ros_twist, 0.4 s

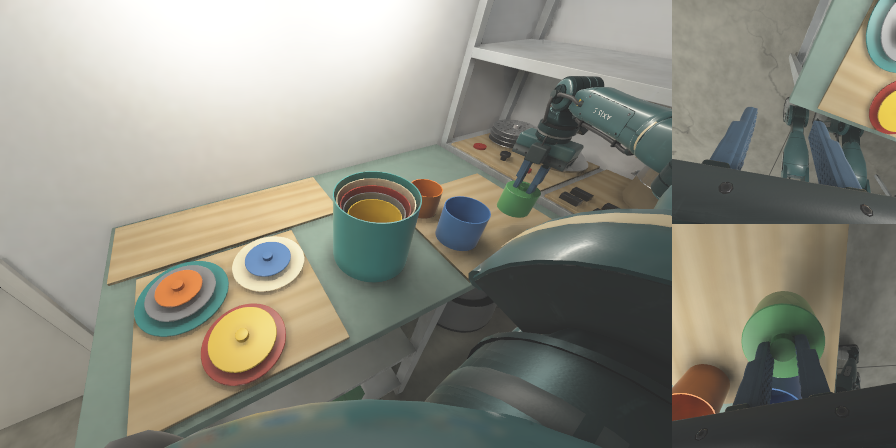R 289 -742 155, 1 0 -100, -100 0 -1, 22. L 421 274 282, 0 0 -100, 0 -100 0, 50. Base. Head -35 42. Camera 98 -48 527, 61 -43 -67, -57 -82 0

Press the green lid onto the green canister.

right_twist: {linear: {x: 0.163, y: 0.112, z: 0.100}, angular: {x: 0.00, y: 0.01, z: -0.07}}
right_gripper: {position: 0.000}
left_twist: {linear: {x: 0.000, y: 0.000, z: 0.000}, angular: {x: 0.00, y: 0.00, z: 0.00}}
left_gripper: {position: 0.050}
cmd_vel: {linear: {x: 0.000, y: 0.000}, angular: {z: 0.000}}
head: {pan: 0.00, tilt: 0.00}
